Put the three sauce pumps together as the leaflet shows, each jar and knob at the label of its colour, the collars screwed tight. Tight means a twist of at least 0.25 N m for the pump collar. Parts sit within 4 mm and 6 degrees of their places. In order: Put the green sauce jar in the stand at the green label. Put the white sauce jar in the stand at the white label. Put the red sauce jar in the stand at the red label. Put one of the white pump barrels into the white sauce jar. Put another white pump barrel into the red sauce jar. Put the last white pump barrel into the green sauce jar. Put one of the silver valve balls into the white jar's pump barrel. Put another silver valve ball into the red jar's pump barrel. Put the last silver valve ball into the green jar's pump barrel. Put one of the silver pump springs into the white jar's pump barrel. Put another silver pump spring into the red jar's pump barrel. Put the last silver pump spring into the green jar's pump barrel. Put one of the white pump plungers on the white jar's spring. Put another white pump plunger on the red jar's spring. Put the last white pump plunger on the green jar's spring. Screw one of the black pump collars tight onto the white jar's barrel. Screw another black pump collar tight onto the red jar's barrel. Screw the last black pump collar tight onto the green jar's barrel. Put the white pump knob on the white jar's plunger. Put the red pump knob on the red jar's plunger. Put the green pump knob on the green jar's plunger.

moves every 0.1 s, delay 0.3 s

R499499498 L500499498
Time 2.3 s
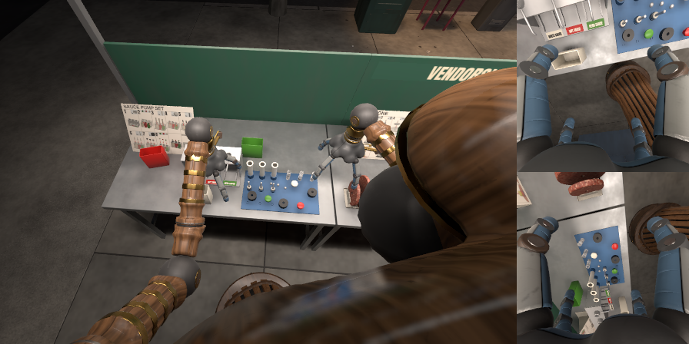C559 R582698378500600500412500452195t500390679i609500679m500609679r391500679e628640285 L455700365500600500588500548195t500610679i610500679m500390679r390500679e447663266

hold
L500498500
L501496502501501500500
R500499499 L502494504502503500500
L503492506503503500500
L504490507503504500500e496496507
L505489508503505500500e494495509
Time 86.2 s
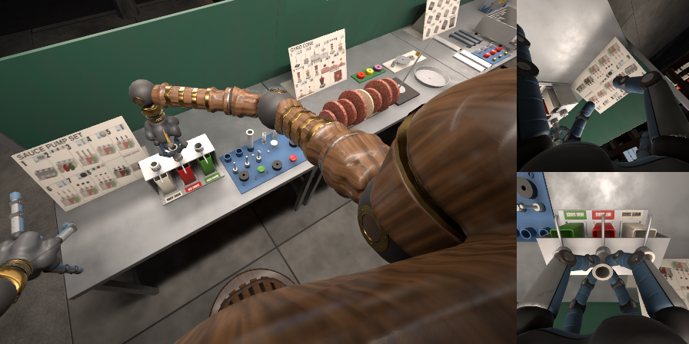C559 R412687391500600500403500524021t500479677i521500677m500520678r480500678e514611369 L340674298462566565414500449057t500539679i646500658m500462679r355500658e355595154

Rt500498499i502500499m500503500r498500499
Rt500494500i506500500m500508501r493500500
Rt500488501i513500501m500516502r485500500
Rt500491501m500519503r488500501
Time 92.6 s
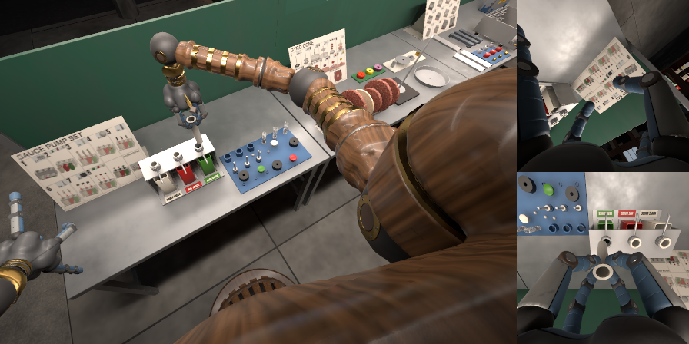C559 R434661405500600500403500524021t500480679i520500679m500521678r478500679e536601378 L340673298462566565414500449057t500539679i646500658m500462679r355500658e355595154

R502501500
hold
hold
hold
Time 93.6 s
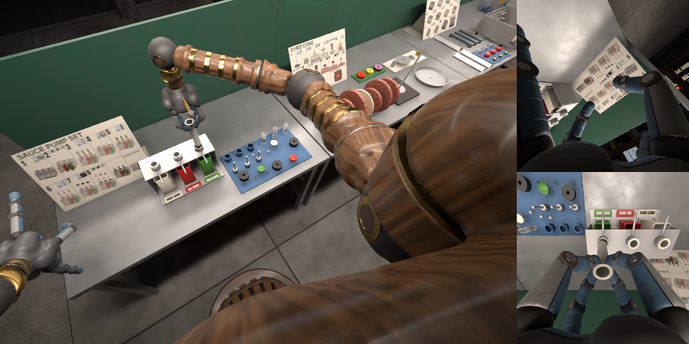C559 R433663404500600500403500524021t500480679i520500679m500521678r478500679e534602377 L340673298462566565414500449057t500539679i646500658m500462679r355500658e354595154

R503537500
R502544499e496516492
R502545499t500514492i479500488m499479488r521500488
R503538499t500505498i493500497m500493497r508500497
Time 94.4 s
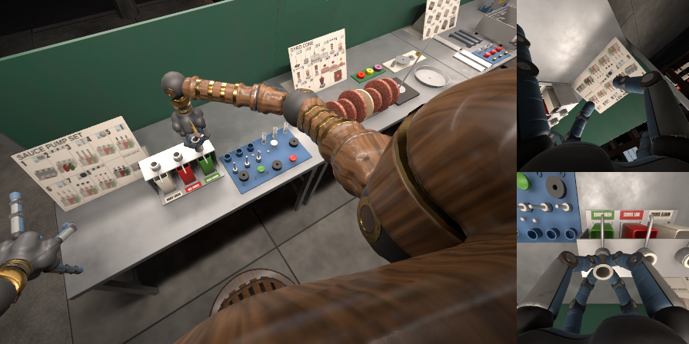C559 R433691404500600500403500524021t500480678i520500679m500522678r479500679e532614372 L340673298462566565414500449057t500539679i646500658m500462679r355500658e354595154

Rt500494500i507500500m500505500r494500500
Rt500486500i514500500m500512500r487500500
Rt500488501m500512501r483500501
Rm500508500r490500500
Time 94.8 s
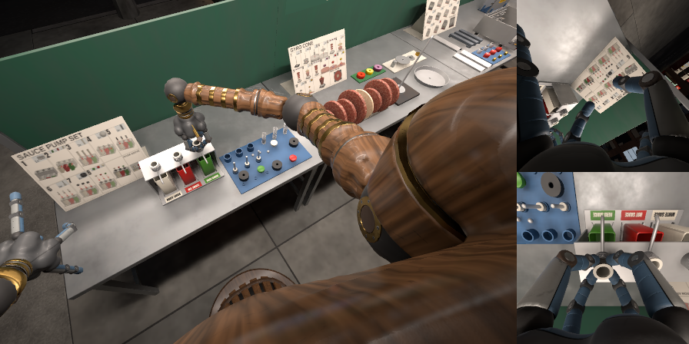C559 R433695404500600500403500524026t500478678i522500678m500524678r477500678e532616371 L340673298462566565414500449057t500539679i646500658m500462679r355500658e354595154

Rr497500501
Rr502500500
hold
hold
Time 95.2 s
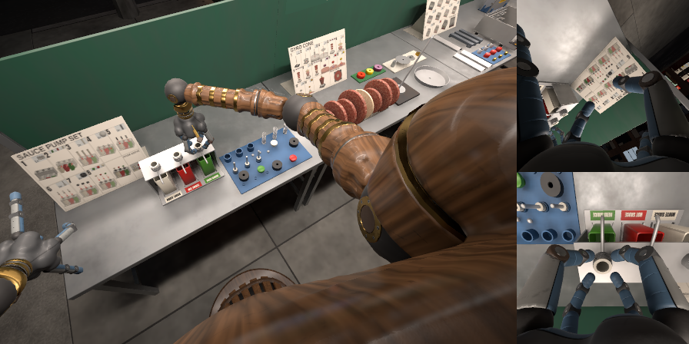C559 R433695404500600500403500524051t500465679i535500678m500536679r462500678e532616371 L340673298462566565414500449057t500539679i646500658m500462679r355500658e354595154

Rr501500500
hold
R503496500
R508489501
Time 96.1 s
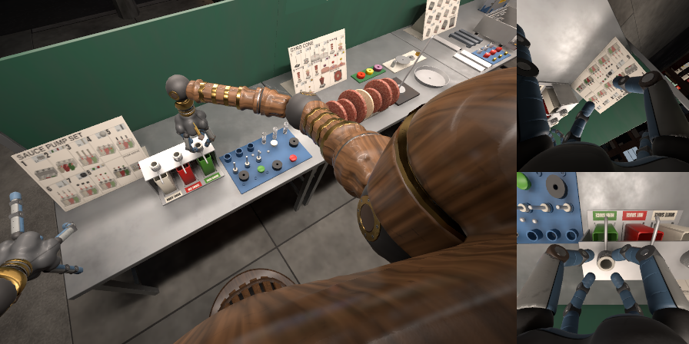C559 R435692404500600500403500524052t500465679i536500678m500536678r464500678e535616372 L340673298462566565414500449057t500539679i646500658m500462679r355500658e355595154

R542510512499511500500t500503499i496500499m500496499r504500499e530510496
R547511513499513500500t500501500i499500500m499500500r501500500e533511494
R548512513500513500500t500502499i497500499m500498499r503500499e533511492
R548513513500513500500t500507497i491500496m500491496r509500496e531511490
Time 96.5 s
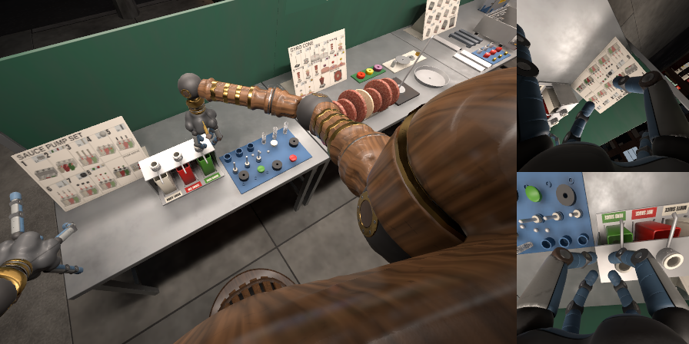C559 R446693408500600501407500537036t500472679i527500679m500528679r473500679e545618371 L340674298462566565414500449057t500539679i646500658m500462679r355500658e355595154

R547513513500513500500t500499500i501500500m500501500r499500500e529510489
R547512513500513499500t500502499i496500498m500497498r504500498e527509490
R545511512500513499500t500497502i505500503m500504503r495500503e525508490
R540511510500513500500i503500502m500502502e522507490
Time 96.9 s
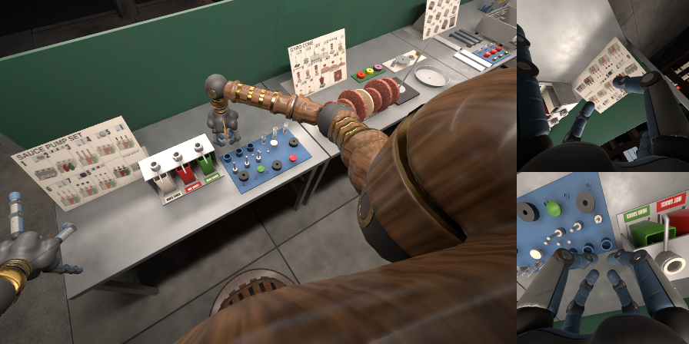C559 R466698414499600500416499555028t500476678i523500677m500524677r478500677e560623368 L340673298462566565414500449057t500539679i646500658m500462679r355500658e354595154

R532510508500514500500r496500502
R526509506500514500500
R525512506500510499500
R525519506500505499500
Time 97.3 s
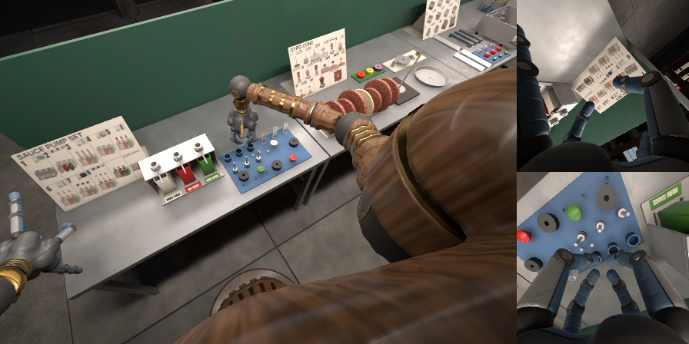C559 R485704420500600500429499571030t500475678i524500678m500525678r476500678e573627362 L340673298462566565414500449057t500539679i646500658m500462679r355500658e354595154

R525530506
R522536505
R514533503e497507495
R506523502e495503499
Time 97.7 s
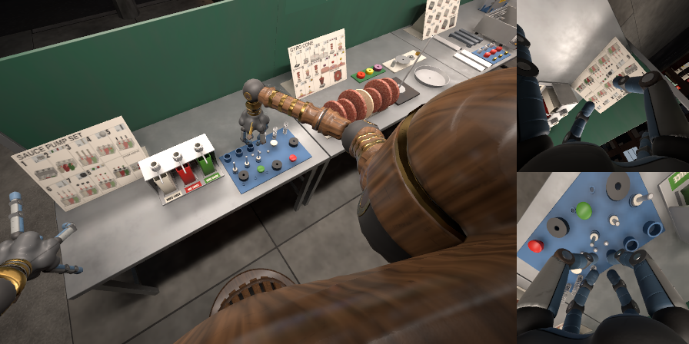C559 R497710423500600500441500581031t500474679i525500679m500525679r475500679e578631358 L340673298462566565414500449057t500539679i646500658m500462679r355500658e354595154

R502511500
R500503499
hold
hold
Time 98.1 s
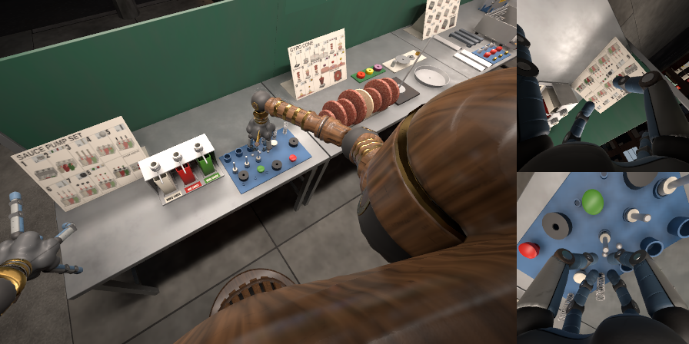C559 R503724425500600500441500581031t500474679i525500679m500525679r475500679e578634355 L340673298462566565414500449057t500539679i646500658m500462679r355500658e354595154

hold
R502513499t500501500i499500500m500499500r502500500
R502525499500500501500t500504498i494500497m500494497r506500497
R501529498t500501500i499500500m500499500r501500500
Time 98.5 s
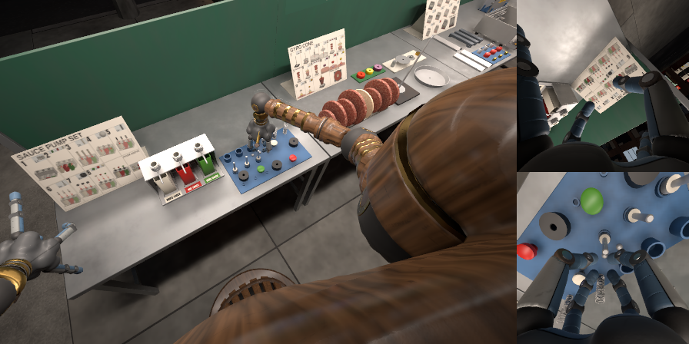C559 R503725425500600500441500581031t500474679i525500679m500525679r475500679e578635355 L340673298462566565414500449057t500539679i646500658m500462679r355500658e354595154

R502525499t500502499i497500498m500497498r503500498
R501515499t500500501i501500501m500501501r499500501
Rt500503501i498500501m500498501r503500501
hold
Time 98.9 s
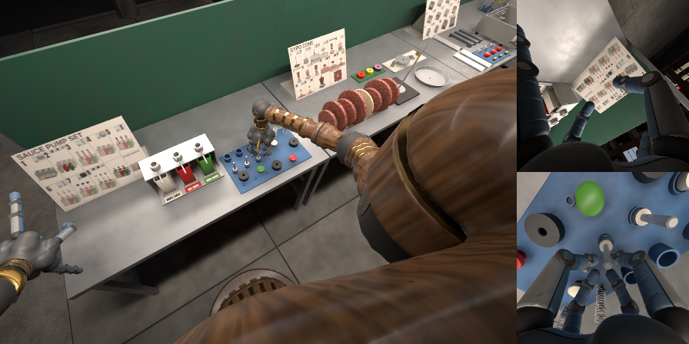C559 R503736425500600500441500581026t500477678i522500678m500522678r478500678e575637353 L340673298462566565414500449057t500539679i646500658m500462679r355500658e354595154

Rt500503501i497500501m500497501r503500501
Rt500504500i496500500m500496500r504500500
Rt500504500i496500500m500496500r504500500
Rt500504500i496500500m500496500r504500500
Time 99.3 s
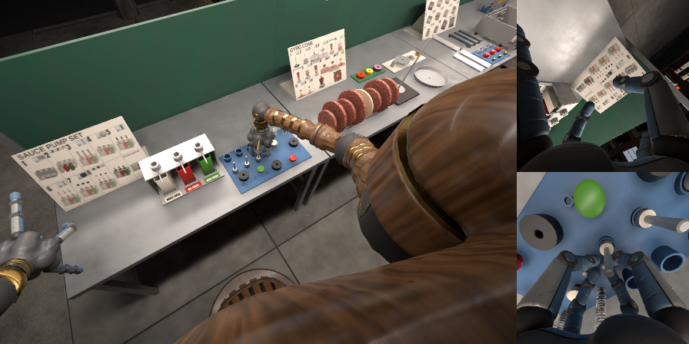C559 R503737425500600500441500581021t500480679i521500679m500521679r480500679e573638354 L340673299462566565414500449057t500539679i646500658m500462679r355500658e354595155

R501504499t500504501i496500501m500496501r504500501
Rt500500499i499500499m500499499r501500499
Rt500503497i495500496m500495496r505500496
R501504499t500503497
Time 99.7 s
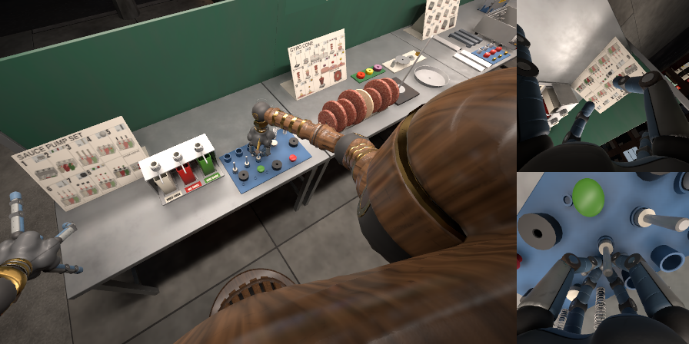C559 R503737425500600500441500581013t500484679i517500679m500517679r484500679e573638354 L340673299462566565414500449057t500539679i646500658m500462679r355500658e354595155

R501499500t500503499i495500498m500495498r505500498
R501493500m500496498e502495504
R501485500
R501477499
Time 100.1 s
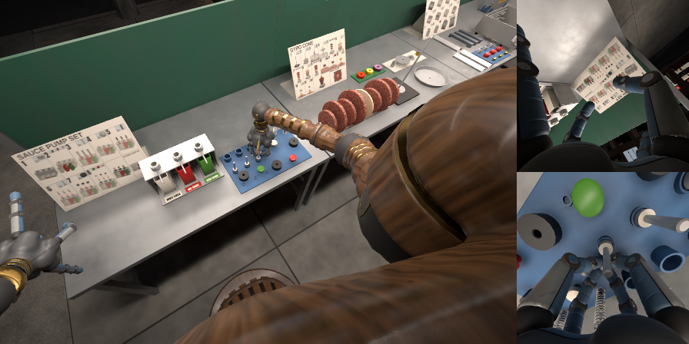C559 R503738425500600500441500581011t500485678i516500678m500516678r485500678e573638353 L340673299462566565414500449057t500539679i646500658m500462679r355500658e354595154

R501466499
R500456499
R491453495e505485510
R480455490e498485513
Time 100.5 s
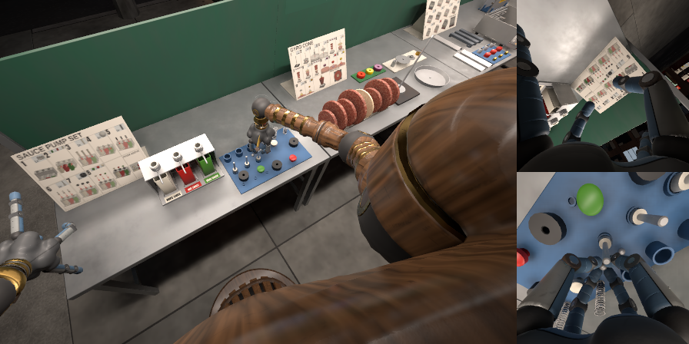C559 R503730425500600500441499581012t500485678i516500678m500516678r485500678e576637354 L340673298462566565414500449057t500539679i646500658m500462679r355500658e354595154

R470462486499498499500e489489513
R462470482499495500500e481491514
R457475481499494500500e476492514
R455479482500494500500e471492514
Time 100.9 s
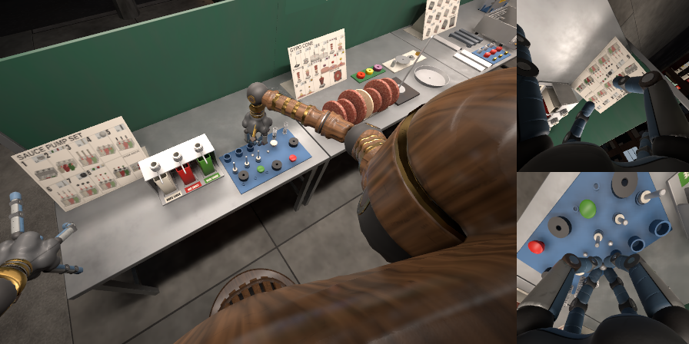C559 R497710422499600501441499581012t500485678i516500678m500516678r485500678e580631357 L340673298462566565414500449057t500539679i646500658m500462679r355500658e354595154

R454482480500495500500e468493513
R455483480500495500500e467493512
R455484481499495500500e465493511
R454485481500495501500e463492510
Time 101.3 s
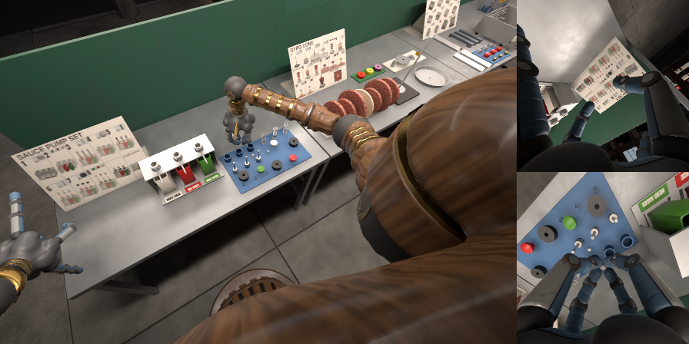C559 R477700414500600501434500575012t500485678i516500679m500516678r485500678e571628362 L340673298462566565414500449057t500539679i646500658m500462679r355500658e354595154

R454487481500495501500e462492508
R454488480500495500500e460491507
R453488481500495500500e458490506
R452490481500495501500e457490503
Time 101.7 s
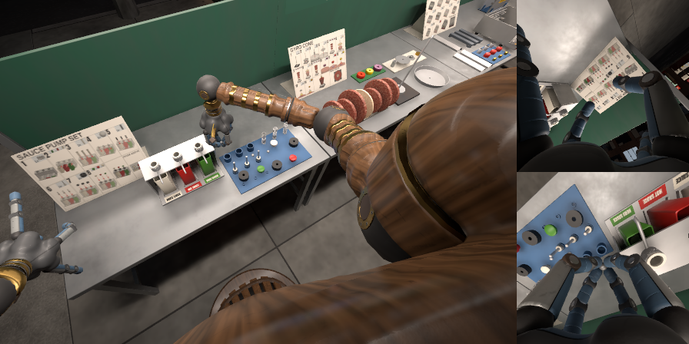C559 R456693405500600500428500570012t500485678i516500678m500516678r485500678e556625367 L340673298462566565414500449057t500539679i646500658m500462679r355500658e354595154

R452492480500495501500e456491500
R453492480500495501500e455490498
R453495480500495501500e454490496
R452498481501495501500i495500497m500497499r505500497e452489493
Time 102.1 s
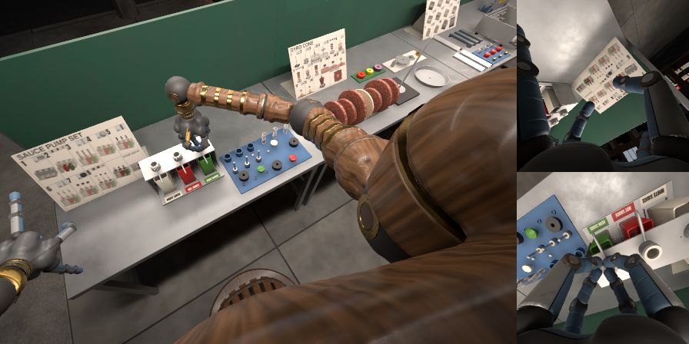C559 R434689397501600500423501564012t500485678i516500678m500516678r485500678e538620369 L340673298462566565414500449057t500539679i646500658m500462679r355500658e354595154

R452499481501496501500e452489490
R454499480500496501500e453489487
R457500480500495501500e455489485
R461501483501495501500
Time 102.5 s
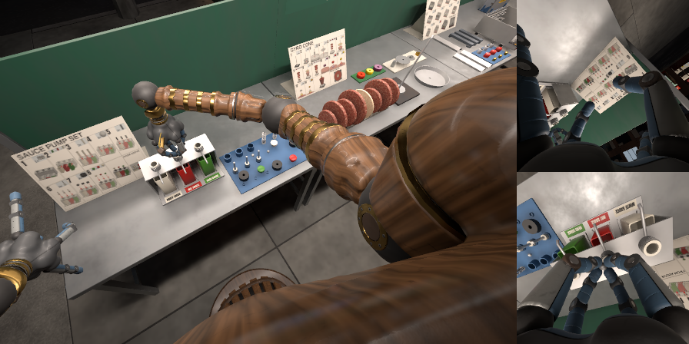C559 R415687389501600500419501559012t500485678i516500678m500516678r485500678e517616368 L340673298462566565414500449057t500539679i646500658m500462679r355500658e354595154

R473510488501496501500
R486517493
R496512498
R501503500
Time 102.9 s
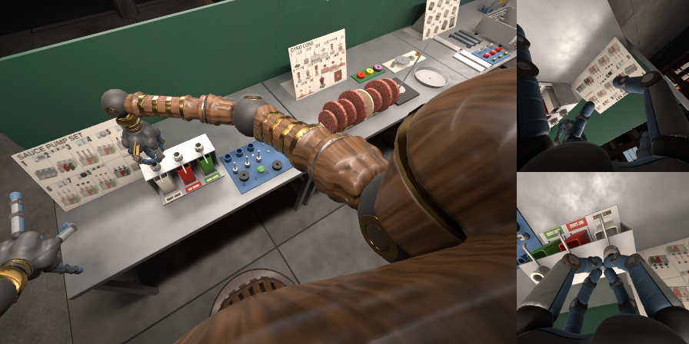C559 R393688380501600500415501552012t500485678i516500678m500516678r485500678e497611361 L341674298462566565414500449057t500539679i646500658m500462679r355500658e355595154

hold
hold
R502499499
Rt500502499i496501498m500497499r504500498
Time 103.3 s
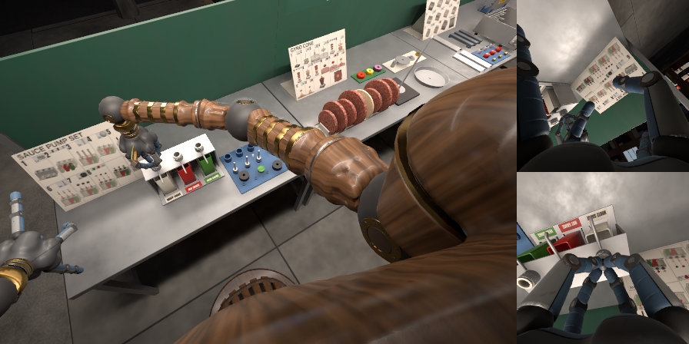C559 R391693379500600500414500551012t500485678i516500678m500516678r485500678e493612358 L341673298462566565414500449057t500539679i646500658m500462679r355500658e355595154

R502499499t500501499i499500499m500499499r501500499
R502499499t500499500i501500500m500501500r499500500
Rt500498500i501500500r499500500
Rt500498500i502500500m500502500r498500500
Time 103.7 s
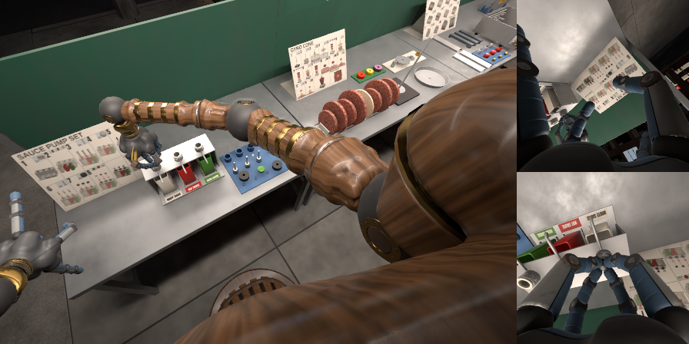C559 R391693379500600500414500551012t500485678i516500678m500516678r485500678e493612358 L341674298462566565414500449057t500539679i646500658m500462679r355500658e355595154

Rt500497500i503500500m500503500r497500500
Rt500495500i505500500m500505500r495500500
Rr495500500
hold
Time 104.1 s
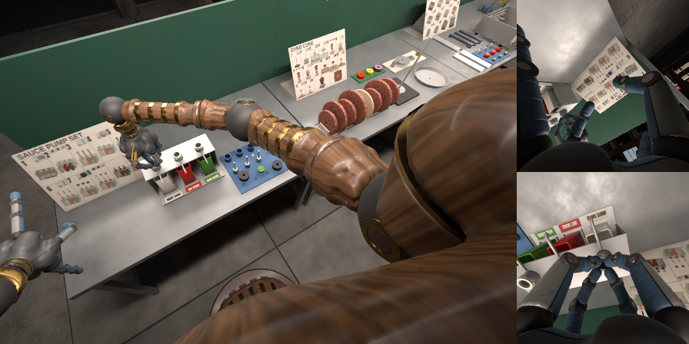C559 R391693379500600500414500552015t500483678i518500678m500518678r483500678e493612358 L341673298462566565414500449057t500539679i646500658m500462679r355500658e355595154

Rr498500501
hold
Rt500499501
hold
hold
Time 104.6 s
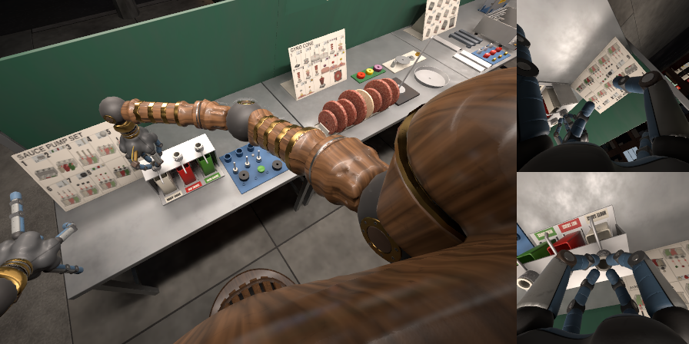C559 R391693379500600500414500551025t500477679i522500678m500522678r477500679e493612358 L341673298462566565414500449057t500539679i646500658m500462679r355500658e355595154

R508489502
R518480506t500498500i503500501m500503501r497500500
R532484511500498501500e529500517
R545494515500496500500r498500500
R550498518499495500500m500501500
R551499519499495500500i501500500
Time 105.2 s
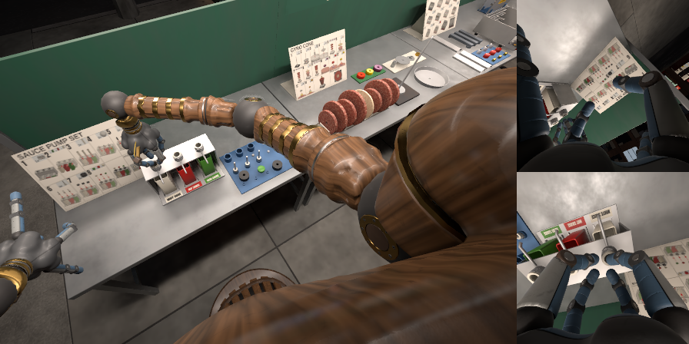C559 R396688381500600501414499551028t500476679i523500679m500524679r476500679e498612361 L341674298462566565414500449057t500539679i646500658m500462679r355500658e355595154

R551500519499495499500e542505511
R551501518499495499500e541503509
R551502518500496499500e542504506
R552504518500496499500e541505503
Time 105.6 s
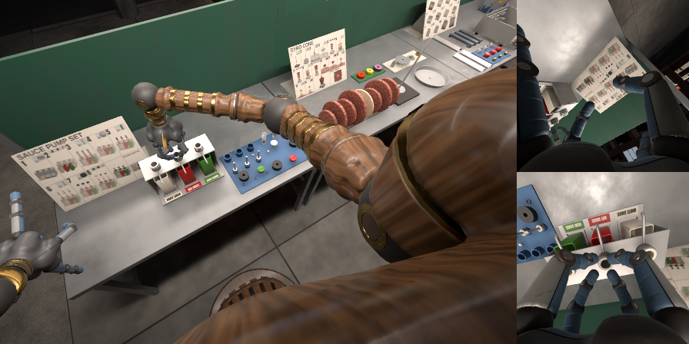C559 R414687388499600501411499546030t500475679i525500679m500525679r475500679e518616368 L340673298462566565414500449057t500539679i646500658m500462679r355500658e354595154

R553507518499496499500e541505501
R553509519499496499500e540505499
R551512519500495499500e537505497
R548513519500495500500e535504496
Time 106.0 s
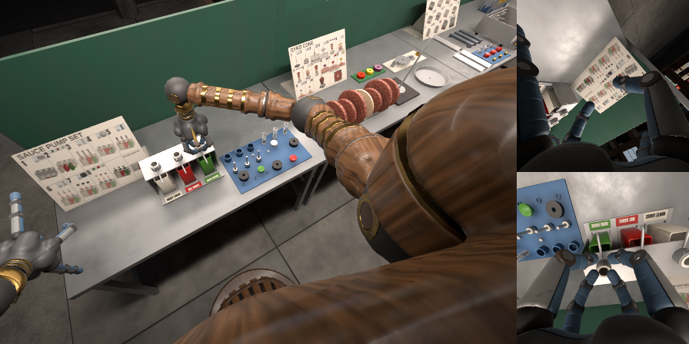C559 R437688396499600501408499539030t500475679i525500679m500525679r475500679e539618371 L340673298462566565414500449057t500539679i646500658m500462679r355500658e354595154

R548515518500496500500e533503495
R548516518500496499500
R549517517500495499500
R550518516500495500500
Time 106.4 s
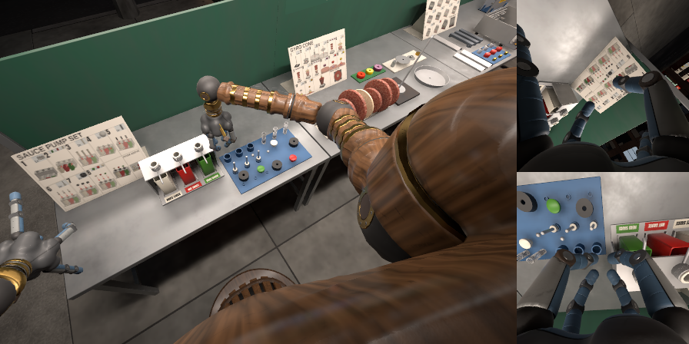C559 R461694406499600500405499532030t500475679i525500679m500525679r475500679e558621369 L340673298462566565414500449057t500539679i646500658m500462679r355500658e354595154

R550519516500496500500e529502491
R548520517500496500500e525500492
R547519518500496500500e522501492
R546520517500496499500e519502492
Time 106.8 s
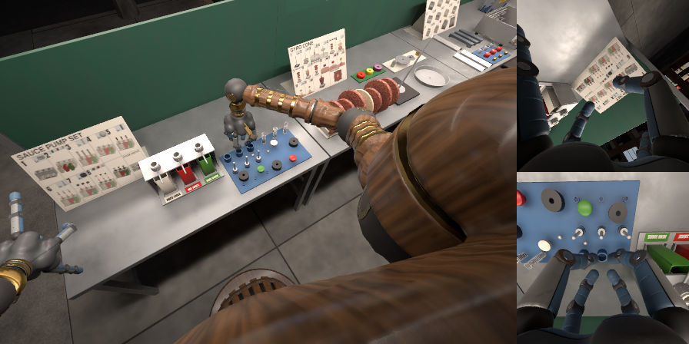C559 R483703414500600500403499525030t500475679i525500679m500525679r475500679e573623365 L340673298462566565414500449057t500539679i646500658m500462679r355500658e354595154

R541525515500496500500e514503492
R535530513500496500500
R523530508
R511527503
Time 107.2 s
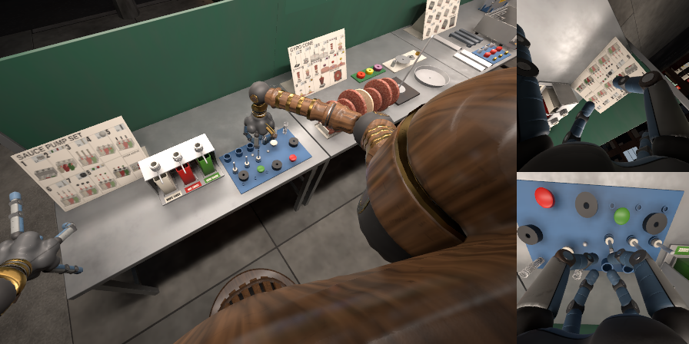C559 R503712422500600500402500518030t500475679i525500679m500525679r475500679e585624361 L340673298462566565414500449057t500539679i646500658m500462679r355500658e354595154

R504516501
R501505499
hold
R501499499
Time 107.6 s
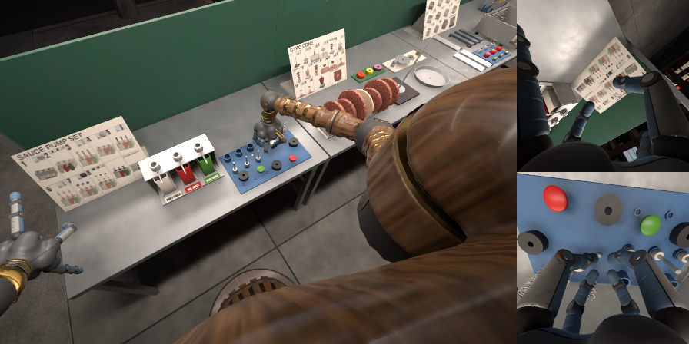C559 R511725425500600499401500515030t500475679i525500679m500525679r475500679e586627357 L340673298462566565414500449057t500539679i646500658m500462679r355500658e354595154

hold
hold
hold
hold
hold
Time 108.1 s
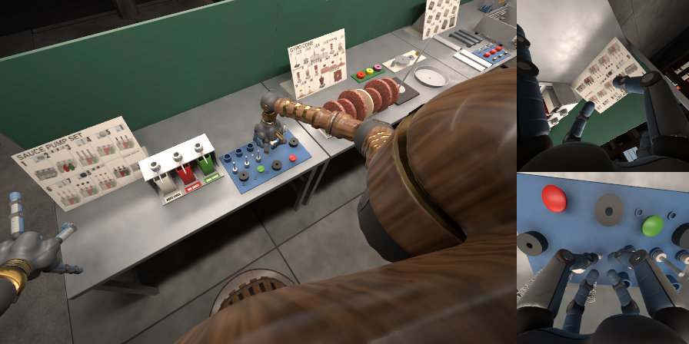C559 R512726425500600500401500515030t500475679i525500679m500525679r475500679e586628357 L340673298462566565414500449057t500539679i646500658m500462679r355500658e354595154

R500499499
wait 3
R500513501
R500525502
R501528501
R502525500t500504500i497500500m500497500r503500500e490506499
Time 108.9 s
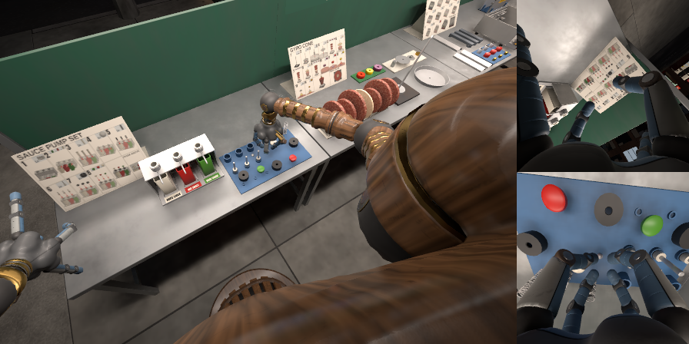C559 R511726425500600500401500515030t500475679i525500679m500525679r475500679e586628357 L340673298462566565414500449057t500539679i646500658m500462679r355500658e354595154

R501515498t500506500i495500500m500495500r506500500
Rt500505500i495500500m500495500
Rt500505500i495500500m500495500r505500500
Rt500505500i495500500m500495500r505500500
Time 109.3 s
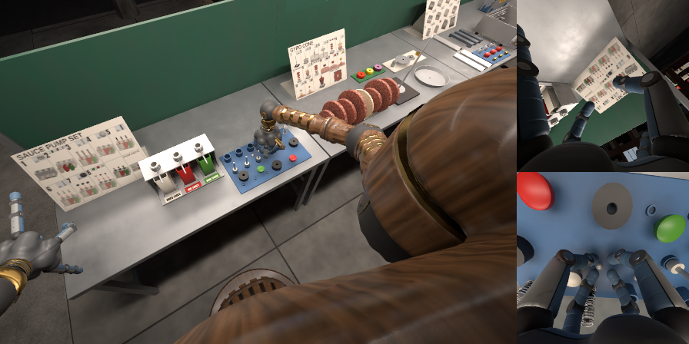C559 R511737426500600500401500515026t500478679i524500679m500523679r477500679e581632356 L340673298462566565414500449057t500539679i646500658m500462679r355500658e354595154

Rt500505500i495500500m500495500r505500500
Rt500505500i495500500m500495500r505500500
Rt500499500i501500500m500501500r505500500
R501504499t500502498i497500498m500497498r503500498
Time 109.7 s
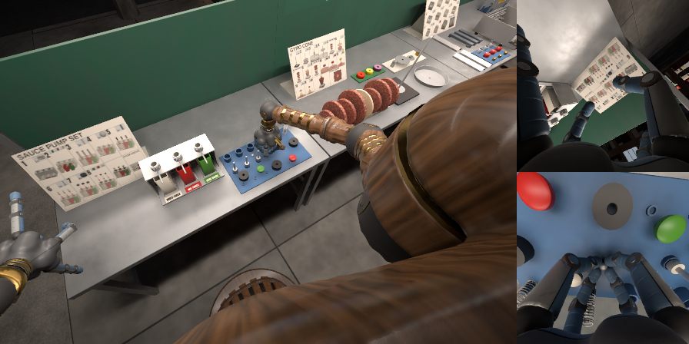C559 R511737427500600500401500515013t500484679i518500679m500518679r483500679e580631357 L340673299462566565414500449057t500539679i646500658m500462679r355500658e354595154

Rt500505497i493500496m500493496r506500496
Rr504500497
hold
Rt500504498r505500497
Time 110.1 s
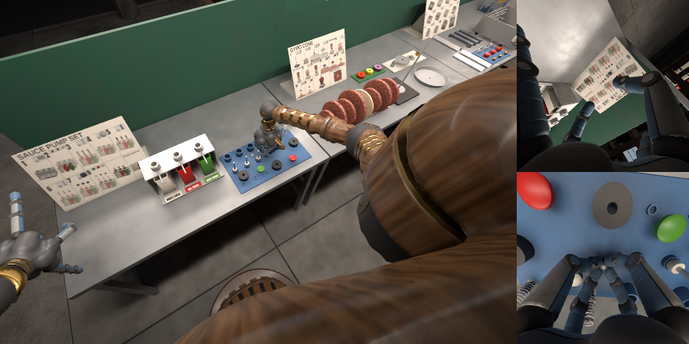C559 R511737427500600500401500515012t500485679i517500679m500517679r486500679e581631357 L340673299462566565414500449057t500539679i646500658m500462679r355500658e354595154

R501502499
R501498499
R500492499
R501484500
R501477500
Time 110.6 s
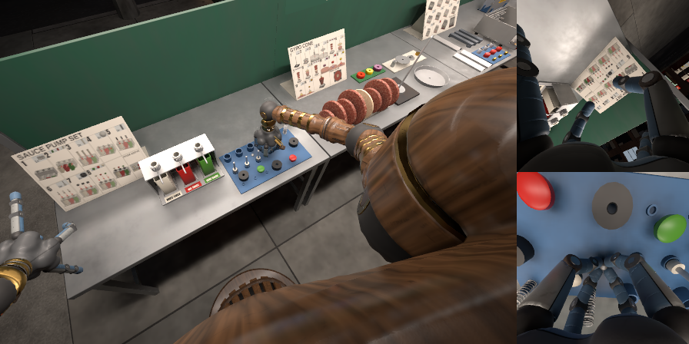C559 R511737427500600500401500515011t500486679i517500679m500516679r486500678e580631357 L340673299462566565414500449057t500539679i646500658m500462679r355500658e354595154

R498466498
R493456496e509484508
R482456492e501484511
R469461488e490488513
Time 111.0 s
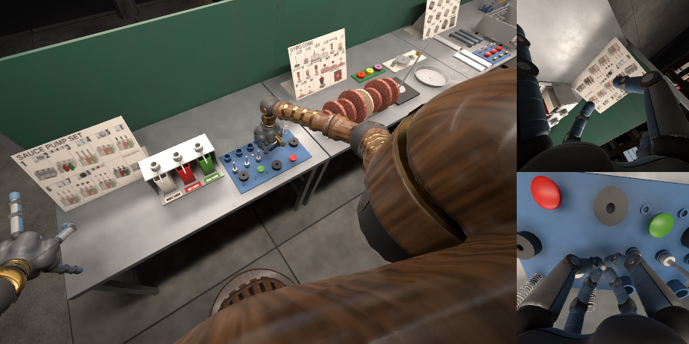C559 R511729426500600500401500515011t500486679i517500679m500516679r486500678e583630357 L340673298462566565414500449057t500539679i646500658m500462679r355500658e354595154

R460467486e482491514
R457471484e477492514
R455474484e473492514
R455475485e470493514
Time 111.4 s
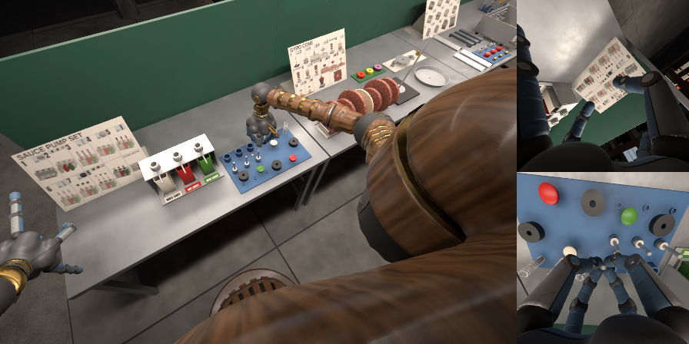C559 R500711423500600501401500516011t500486679i517500679m500516679r486500678e585624360 L340673298462566565414500449057t500539679i646500658m500462679r355500658e353595154

R455478484e468494513
R454480483e466494512
R453481483e463493511
R453482484e461493510
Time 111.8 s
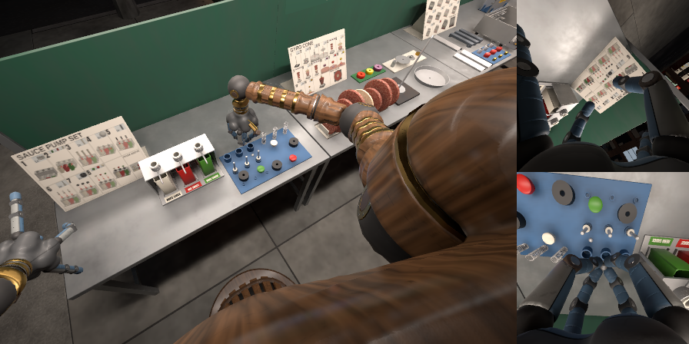C559 R480700416500600500401500516011t500486679i517500679m500516679r486500678e574620366 L340673298462566565414500449057t500539679i646500658m500462679r355500658e354595154

R453484484e460493508
R452487482e458494506
R453490481e457494503
R453492481e456494501
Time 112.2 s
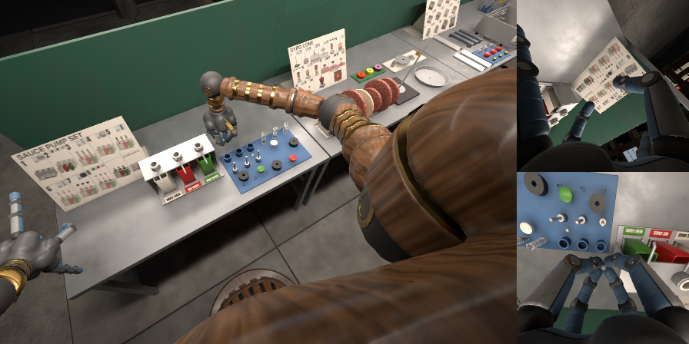C559 R462692409500600500401500516011t500486679i517500679m500516679r486500678e559617371 L340673298462566565414500449057t500539679i646500658m500462679r355500658e354595154

R451494482m501493497r504500498e454494499
R450497482e451494497
R451498483e451493494
R454501483e454494491
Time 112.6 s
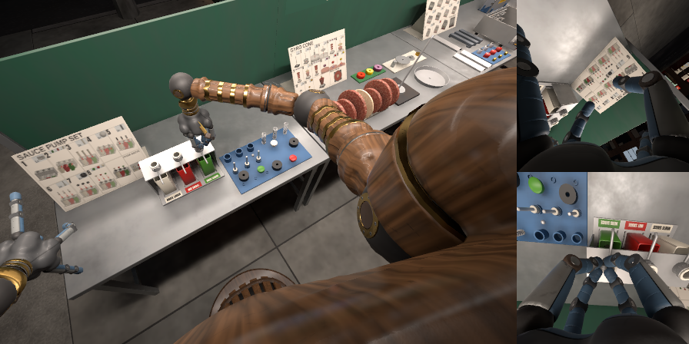C559 R437688400501600500401501515011t500486679i517500679m500516679r486500678e540615373 L340674298462566565414500449057t500539679i646500658m500462679r355500658e354595154

R467509488
R482516494
R494511498
hold
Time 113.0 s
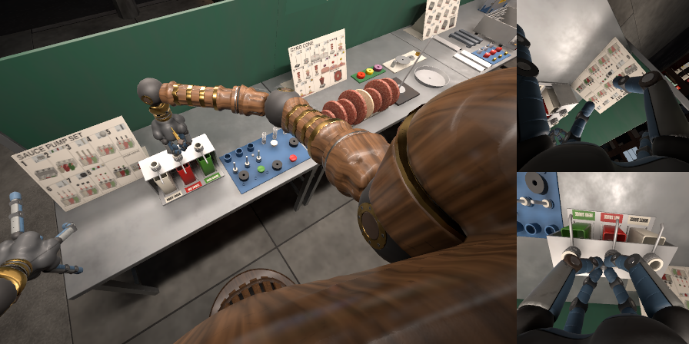C559 R415688393501600499401501515011t500486679i517500679m500516679r486500678e519611370 L340673298462566565414500449057t500539679i646500658m500462679r355500658e355595154

hold
R502500499
hold
hold
